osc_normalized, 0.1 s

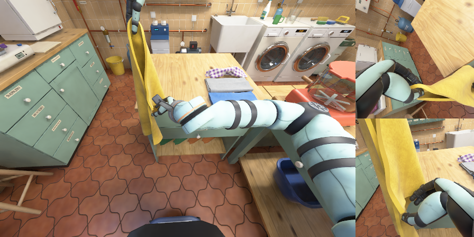R 526 54 928, 19 74 -64, 95 -31 -9, 27, tips 13 19 104, 18 59 105, 4 60 105. L 584 84 1159, -28 23 -93, -93 -32 20, 0, tips 13 -32 104, 18 -46 104, 3 -42 106. Base. Head -3 34. Camera 221 -5 1243, 64 -4 -77, -5 -100 1

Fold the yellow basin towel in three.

[0.000, 0.000, 0.000, 0.000, 0.000, 0.000, 0.32, 0.000, 0.000, 0.000, 0.000, 0.000, 0.000, 0.000, 0.000, 0.000, 0.000, 0.000, 0.000, 0.000, 0.000, 0.000, 1.00, 0.000, 0.000, 0.000, 0.000, 0.000, 0.000, 0.000, 0.000, 0.000, 0.000, 0.000, 0.000, 0.000, 0.000]
